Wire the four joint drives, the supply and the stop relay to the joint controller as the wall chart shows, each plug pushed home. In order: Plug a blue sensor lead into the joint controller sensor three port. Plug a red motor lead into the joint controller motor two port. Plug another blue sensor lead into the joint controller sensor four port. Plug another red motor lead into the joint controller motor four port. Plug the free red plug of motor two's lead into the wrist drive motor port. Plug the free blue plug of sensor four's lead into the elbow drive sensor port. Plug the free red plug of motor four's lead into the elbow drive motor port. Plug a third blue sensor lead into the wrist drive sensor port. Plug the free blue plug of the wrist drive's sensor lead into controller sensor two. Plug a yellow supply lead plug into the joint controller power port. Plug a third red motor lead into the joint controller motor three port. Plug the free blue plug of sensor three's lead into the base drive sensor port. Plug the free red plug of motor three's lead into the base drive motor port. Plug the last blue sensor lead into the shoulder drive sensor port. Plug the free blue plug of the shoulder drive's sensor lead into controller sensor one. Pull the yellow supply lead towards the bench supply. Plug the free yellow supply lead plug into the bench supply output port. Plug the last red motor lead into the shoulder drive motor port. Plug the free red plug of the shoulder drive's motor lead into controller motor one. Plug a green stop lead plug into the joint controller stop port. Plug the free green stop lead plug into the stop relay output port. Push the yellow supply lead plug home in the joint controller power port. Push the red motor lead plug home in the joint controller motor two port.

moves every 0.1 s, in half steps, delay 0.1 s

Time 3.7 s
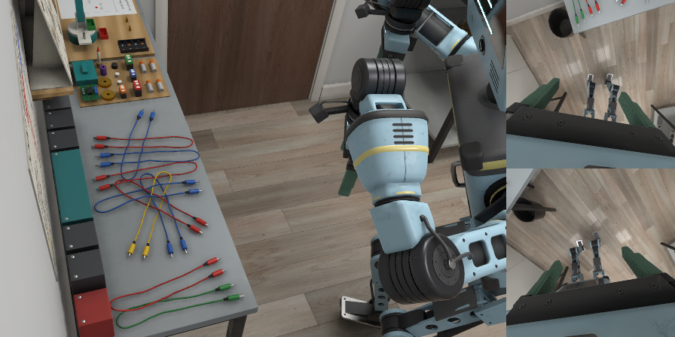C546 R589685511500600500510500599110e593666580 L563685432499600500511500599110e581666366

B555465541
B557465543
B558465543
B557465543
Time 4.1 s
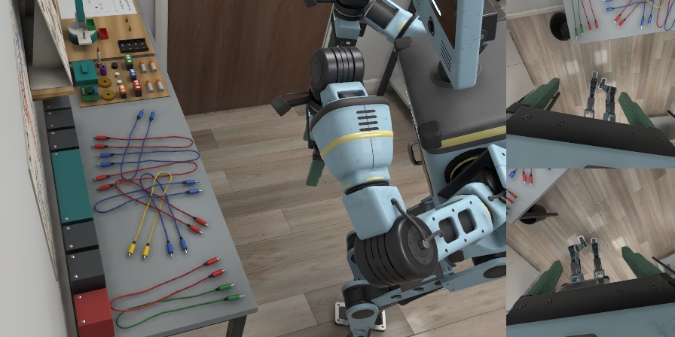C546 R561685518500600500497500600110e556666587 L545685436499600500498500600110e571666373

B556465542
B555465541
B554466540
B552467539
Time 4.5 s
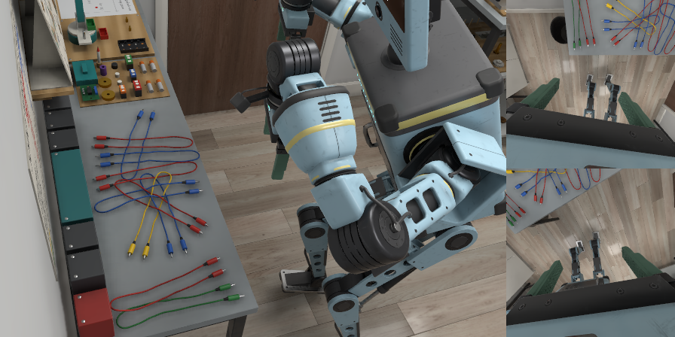C546 R532685521500600500484500599110e519666588 L527685438499600500485500599110e561666379

B549469538
B546471535
B543473532
B539475529
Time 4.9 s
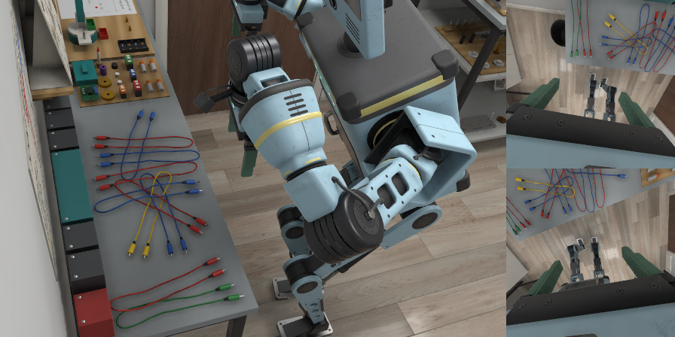C546 R508685520500600500474500596110e487666586 L512685437499600500474500597110e553666382

B534478526
B529481523
B524484518
B519487514
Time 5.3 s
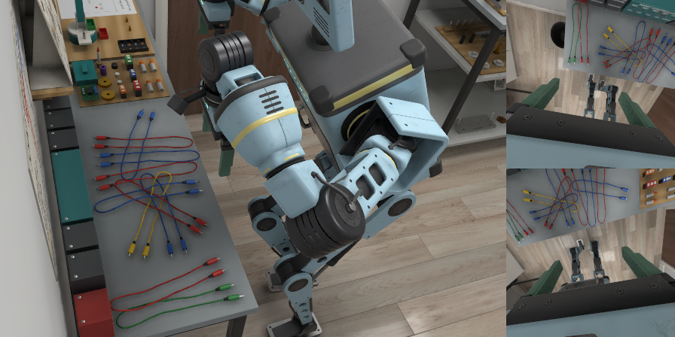C546 R493685519500600500467500594110e467666583 L503685436500600500467500595110e547666384

B514491510
B508495506
hold
R504498500
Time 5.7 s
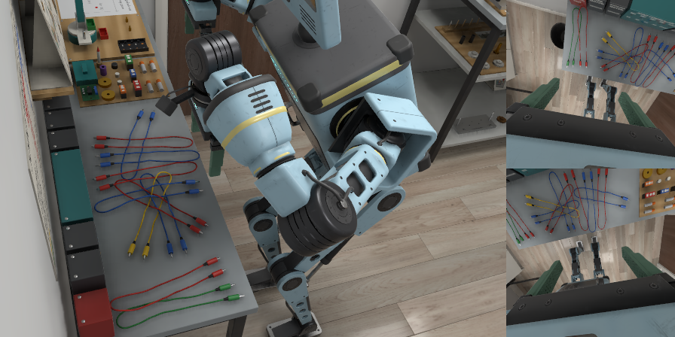C546 R488685518500600500465500594110e461666581 L499685435500600500465500594110e545666384

hold
hold
hold
hold
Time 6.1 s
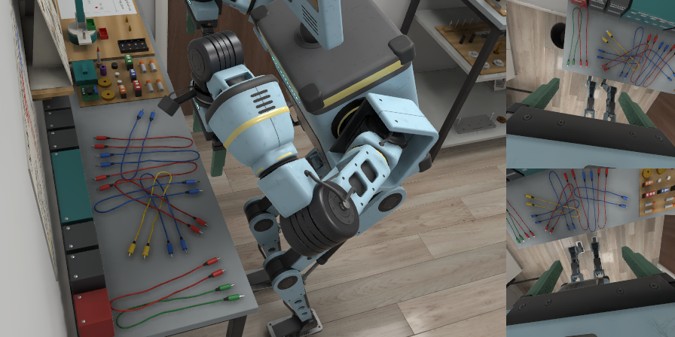C546 R488685518500600500465500594110e462666581 L500685435499600500466500594110e545666384

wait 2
E498510
E495536
E490567
E487591
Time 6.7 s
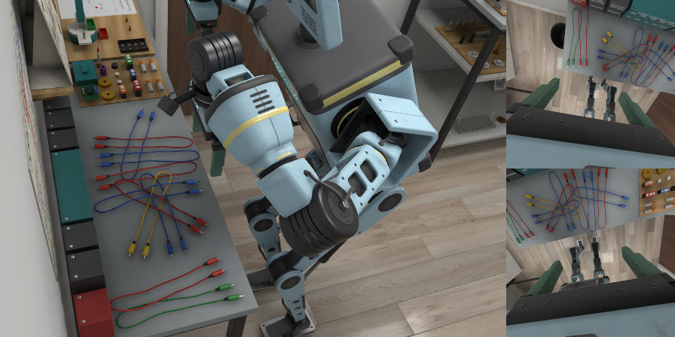C546 R488685518500600500465500594110e462666581 L500685435499600500466500594110e545666384

E486596
E488579
E493548
hold
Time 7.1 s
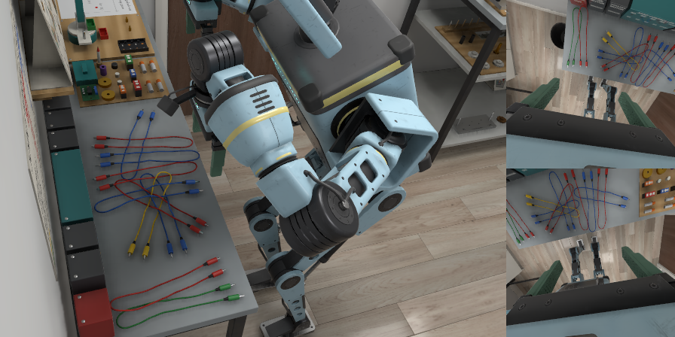C546 R488685518500600500465500594110e461666581 L500685435499600500466500594110e545666384

hold
hold
hold
hold
hold
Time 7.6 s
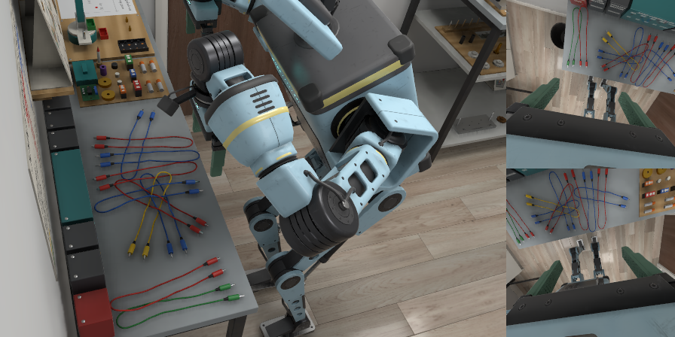C546 R488685518500600500465500594110e462666581 L500685435499600500466500594110e545666384

hold
L499500502502500501500
L500502506504498499500
L502504513509498499500
L501504520513496500500
L501504526515494499500e506502496
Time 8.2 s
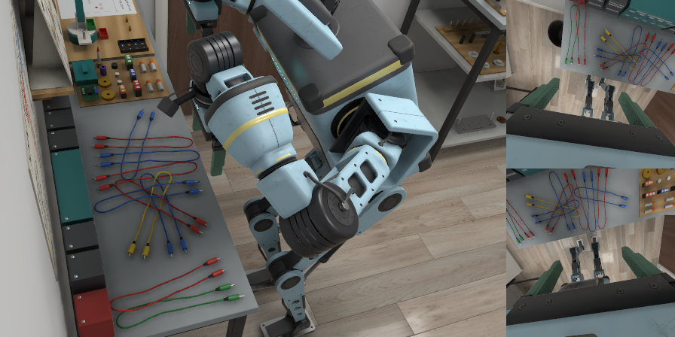C546 R488685518500600500465500594110e461666581 L500686437500600505464495593110e545667384

L502502530520494499500e505500498
L503500537525492496500e506504496
L506500543527490495500e504510495
L506496549532488495500e505514493
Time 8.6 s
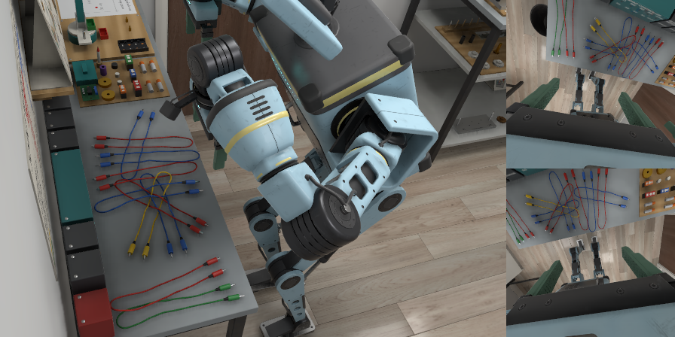C546 R488685518500600500465500594110e461666581 L501686445501598521459481589110e546667383

L506492553535484491500e510512491
L507486556538482488500e509510493
L507480558541482487500e507516492
L506470560546480485500e509512493
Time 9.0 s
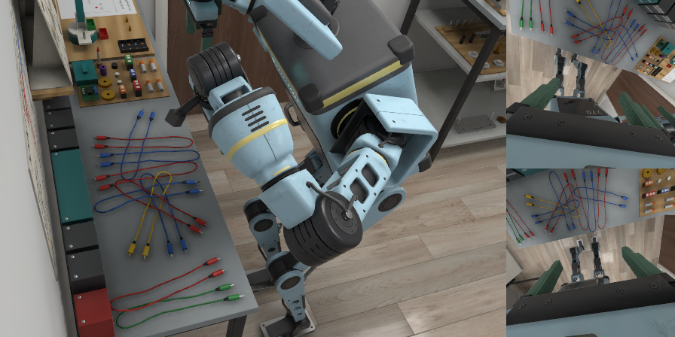C546 R488685518500600500465500594110e462666581 L502684457504588547447462576110e548670382

L506460560549476482500e514512490
L503454556549474475500e512518490
L500446553551472472500e509516493
L494434547555470467500e514516490
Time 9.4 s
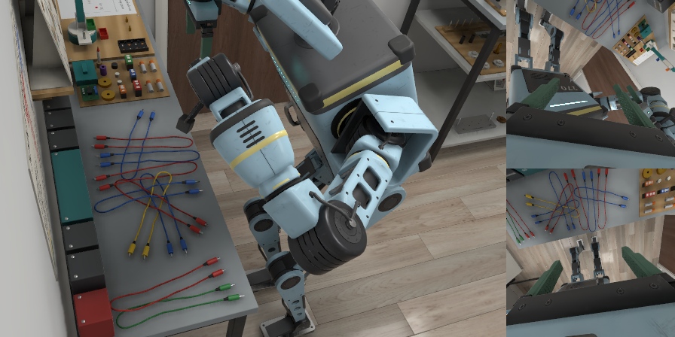C546 R488685518500600500465500594110e462666581 L503675470505565576427450547110e550673380

L489426536556470463500e514518490
L482422525558470457500e514520490
L475418516559468454500e515520488
L465420502561468450500e516516491
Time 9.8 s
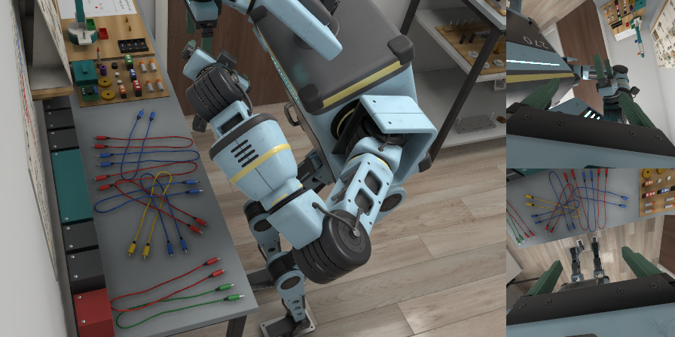C546 R488685518500600500465500594110e462666581 L501658477498527596407464509110e553677378

L456422486560468445500
L448428473561470443500
L440436461562470440500
L432448448564470436500
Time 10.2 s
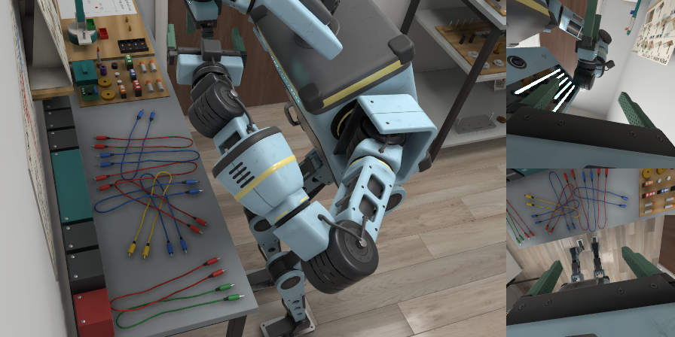C546 R488685518500600500465500594110e462666581 L491641474478487597403509479110e557681376

L429462438564472434500e520510492
L428480429563474433500e522510491
L426498422561474431500
L431516420561476431500
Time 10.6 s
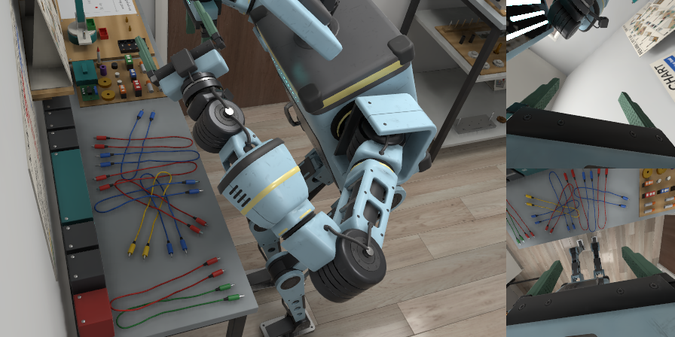C546 R488685518500600500465500594110e461666581 L475634460446464576428566480110e561683374

L434536418563476432500
L442554419561474433500
L451570423557474431500
L462584429554474433500
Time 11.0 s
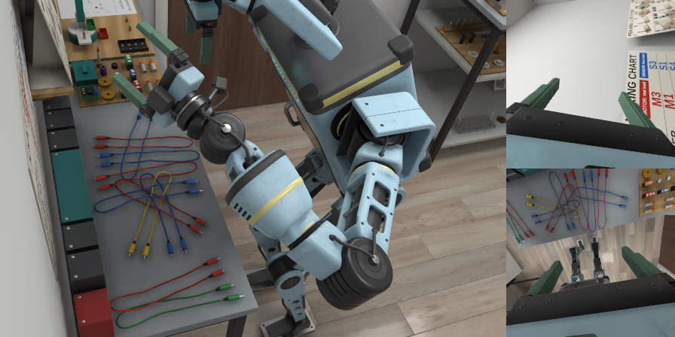C546 R488685518500600500465500594110e462666581 L461643442416473548474596510110e565686373

L475592435553474436500e514510497
L488600447551474436500e510514497
L502602458546476438500
L515600471543478439500
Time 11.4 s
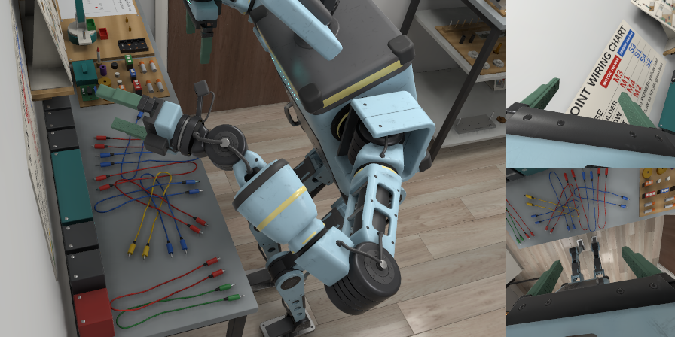C546 R488685518500600500465500594110e461666581 L456664429403505525517586548110e568688372

L525596484540480442500
L534590493538480443500
L543584499532480446500
L551576506529482449500
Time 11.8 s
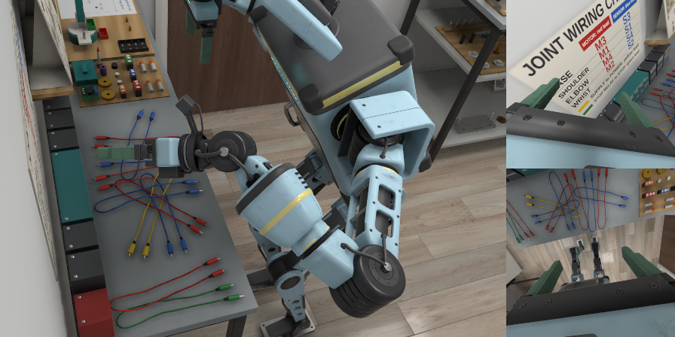C546 R488685518500600500465500594110e461666581 L462685426410540518539554575110e569688372

L554568509524484451500
L556560510521486454500
L555554512518488457500e497506501
L553546511514488461500
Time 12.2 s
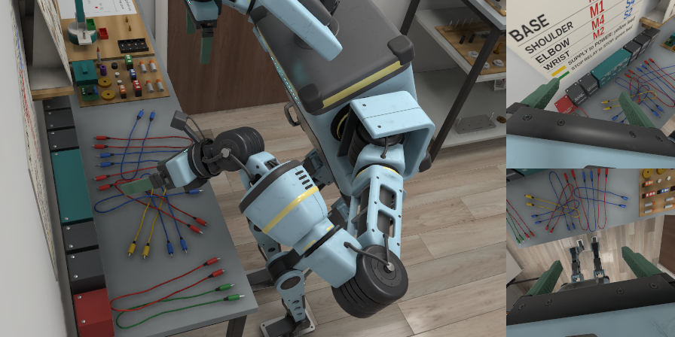C546 R488685518500600500465500594110e462666581 L474700428428567518543524587110e570688372

L550538510510490465500
L546530508508492471500
L540524506507492475500
L535518504503494480500
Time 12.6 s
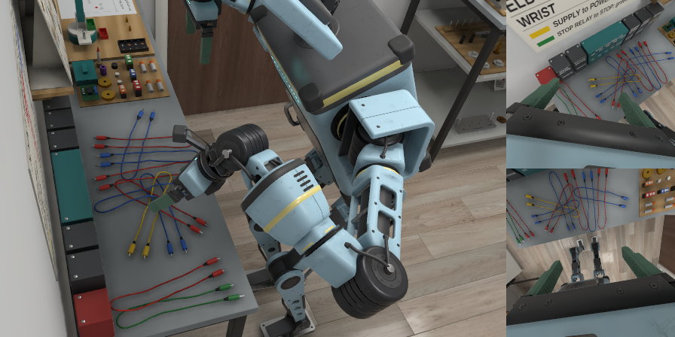C546 R488685518500600500465500594110e462666581 L485708430445581519540506591110e570688372

L526514503502496484500
L518510502502498488500
L510506502
L504502499501500498500
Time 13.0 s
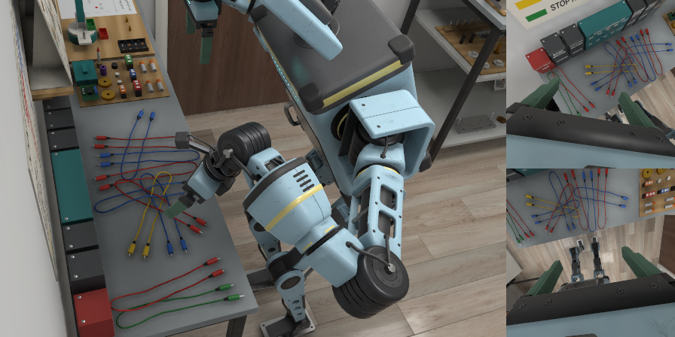C546 R488685518500600500465500594110e462666581 L490711430453586519538500592110e571688372

L500500500
hold
hold
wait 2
R505502498499500497500
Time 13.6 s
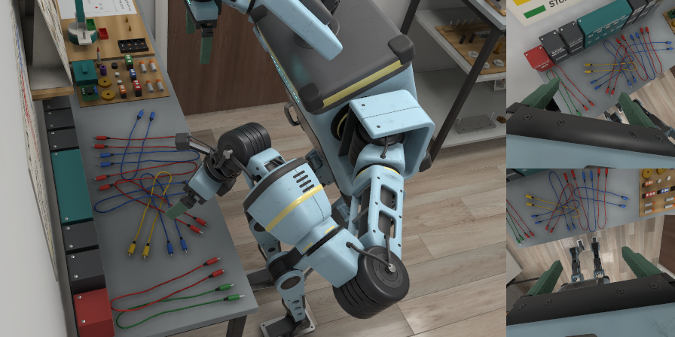C546 R488685518500600500465500594110e462666581 L491711430453586519538500592110e571688372

R510502495496502492500
R515504495494504487500
R520504492494506483500e499508508
R527504491492506480500e498510510
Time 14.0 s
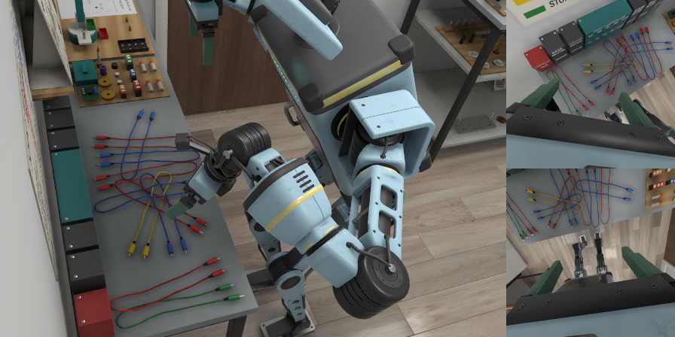C546 R492686517509600496468507594110e461668582 L491711430453586519538500592110e571688372

R534502489490508475500e499512515
R538500488489508471500e498516516
R541494487489510466500e498518516
R546488485489514460500e498520516
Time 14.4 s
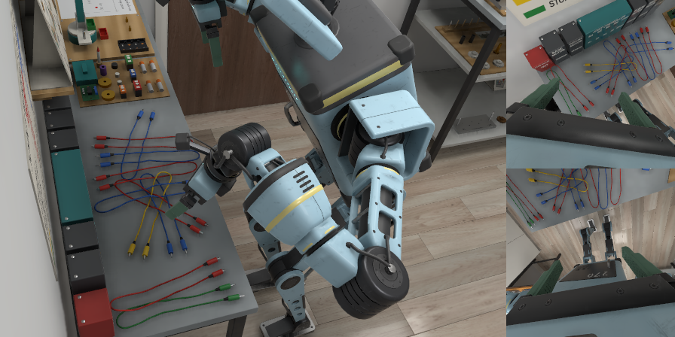C546 R500685514530595487477520595110e461671585 L491711430453586519538500592110e571688372

R549482484489516455500e499524521
R549474482487518453500e499528521
R547466481489522447500e500530523
R543456482491524443500e503524527
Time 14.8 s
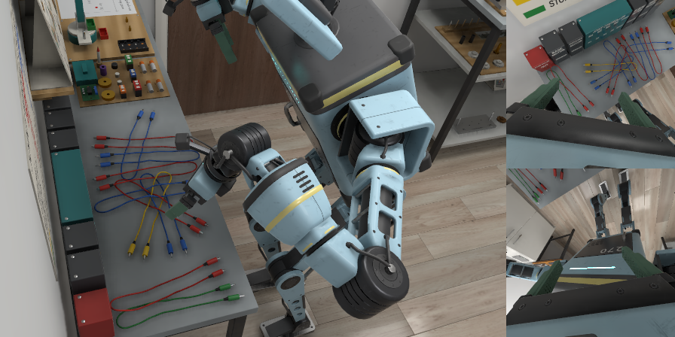C546 R511680510558577474501532595110e461676590 L491711430453586519538500592110e571688372

R538444482492524440500e503528527
R530434481496526435500e504528525
R518426479497528431500e505530527
R502420477500530425500e506536530
